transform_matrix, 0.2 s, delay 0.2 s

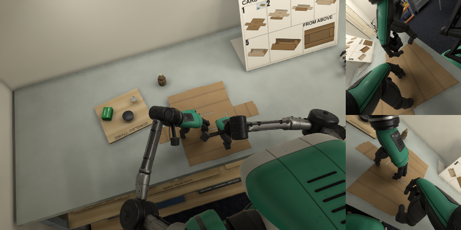R 392 -14 46, -20 3 -98, 97 -16 -20, 18, tips 17 24 106, 17 70 108, 6 44 74, -10 40 66, -21 39 60. L 477 67 16, 1 0 -100, 13 99 0, 65, tips 15 -6 124, 23 -85 125, 6 -85 124, -10 -41 65, -21 -39 59. Base. Camera -3 251 1082, 48 -12 -87, -39 -91 -10
right matrix: 0.162 0.966 -0.200 0.392 0.987 -0.159 0.033 -0.014 0.000 -0.203 -0.979 0.046; gripper: 0.018; thumb: 0.017 0.024 0.106; index: 0.017 0.070 0.108; middle: 0.006 0.044 0.074; ring: -0.010 0.040 0.066; little: -0.021 0.039 0.060
left matrix: -0.991 0.132 0.012 0.477 0.132 0.991 -0.001 0.067 -0.012 0.000 -1.000 0.016; gripper: 0.065; thumb: 0.015 -0.006 0.124; index: 0.023 -0.085 0.125; middle: 0.006 -0.085 0.124; ring: -0.010 -0.041 0.065; little: -0.021 -0.039 0.059
base: 0.000 0.000 0.000

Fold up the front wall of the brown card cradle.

right matrix: 0.154 0.985 -0.079 0.384 0.988 -0.154 0.013 -0.013 0.000 -0.080 -0.997 0.042; index: 0.017 0.069 0.107; middle: 0.006 0.044 0.075; ring: -0.010 0.040 0.067
left matrix: -0.991 0.133 0.003 0.477 0.133 0.991 0.006 0.069 -0.002 0.006 -1.000 -0.004; gripper: 0.063; thumb: 0.015 -0.008 0.125; index: 0.024 -0.086 0.126; middle: 0.006 -0.085 0.125
